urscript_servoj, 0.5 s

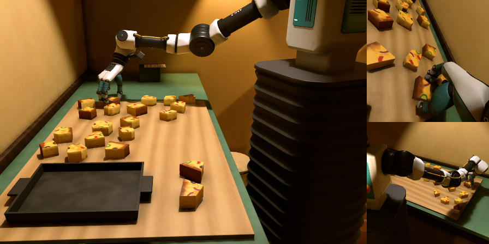R joints 40 39 48 61 -74 -59, 531 -521 45, 1 0 -100, 86 51 0, 56, tips 15 12 124, 24 83 125, 6 83 125, -10 40 66, -21 39 60. Torso joints 422. Base. Camera 764 782 439, -36 -86 -36, -92 38 1
servoj([0.6954, 0.6878, 0.8429, 1.0562, -1.2863, -1.0341])
rq_move(106)
set_thumb([0.015, 0.012, 0.124])
set_index([0.024, 0.083, 0.125])
set_middle([0.006, 0.083, 0.125])
set_ring([-0.010, 0.040, 0.066])
set_little([-0.021, 0.039, 0.060])
set_torso([0.422])
set_base([0.000, 0.000, 0.0000])

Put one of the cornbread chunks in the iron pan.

servoj([0.6939, 0.6879, 0.8449, 1.0553, -1.2862, -1.0330])
rq_move(127)
set_thumb([0.015, 0.016, 0.124])
set_index([0.024, 0.077, 0.125])
set_middle([0.006, 0.078, 0.125])
set_ring([-0.010, 0.040, 0.067])
set_little([-0.021, 0.039, 0.059])
set_base([0.000, 0.000, 0.0004])
